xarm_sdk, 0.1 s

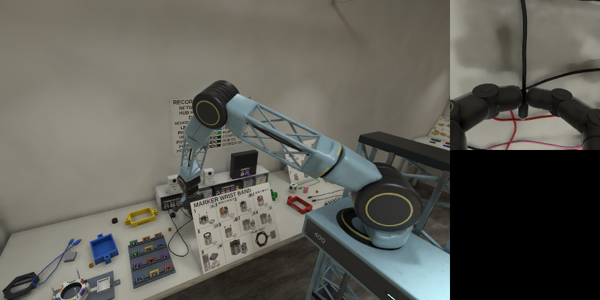R 326 -655 848, -14 -16 -98, 12 -98 14, 2, tips 0 -15 158, 30 116 164, 0 11 160, -30 110 168. Base. Camera 649 215 1636, -45 -80 -39, -88 47 5
arm.set_servo_cartesian([325.7, -654.6, 847.6, 171.6, 9.1, 5.6])
arm.set_gripper_position(13)
arm.move_thumb(0.0, -14.9, 157.5)
arm.move_index(30.3, 116.2, 164.4)
arm.move_middle(0.0, 10.7, 160.2)
arm.move_ring(-30.3, 109.7, 168.5)
base.move(0.0, 0.0, 0.0)

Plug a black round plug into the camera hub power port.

arm.set_servo_cartesian([325.4, -656.4, 883.2, 171.6, 9.2, 6.3])
arm.set_gripper_position(3)
arm.move_thumb(0.0, -10.9, 155.5)
arm.move_index(30.3, 113.7, 166.4)
arm.move_middle(0.0, 4.7, 157.2)
arm.move_ring(-30.3, 106.7, 170.5)
